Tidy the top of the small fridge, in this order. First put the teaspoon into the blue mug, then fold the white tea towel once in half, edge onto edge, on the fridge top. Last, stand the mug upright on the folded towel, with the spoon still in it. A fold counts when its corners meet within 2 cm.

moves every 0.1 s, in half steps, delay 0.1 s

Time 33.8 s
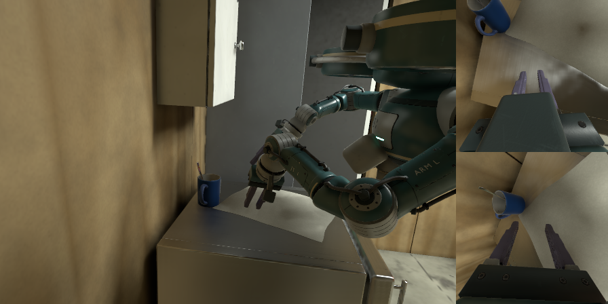C514 R530577495444583497581556519058e612514522 L520587445484581556599516505014e558551366

R565550509455530460503 L531526562510514507494
R565554509459532459500 L531526562510514507500
R568554509462534456504 L531524562510512507500
R566554510466534455500 L528524554510510507500
R562550509469532455500 L523520545507508507494
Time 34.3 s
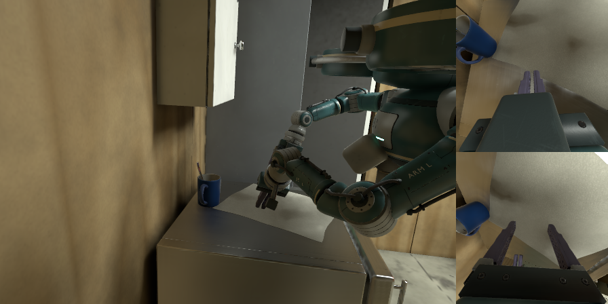C514 R547590498472593477595523478065e615515522 L528593460486575564597523495006e563555373

R548542506477526463500 L516514533504506504500
R533530504486516475500 L510508521503504503500
R516516501493508487500
R506506500
hold
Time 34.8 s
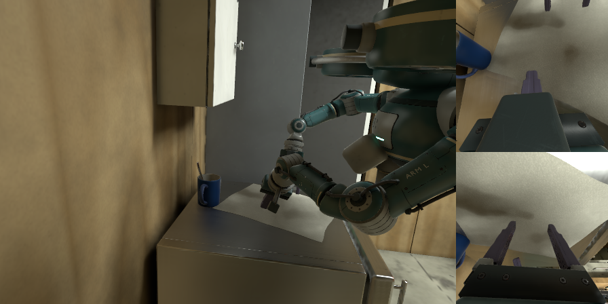C514 R554597499487594468593500463065e613517522 L530595465486573566597525493000e564555376

hold
L500506500
L500516500
L500530500
L499538499
L499534499
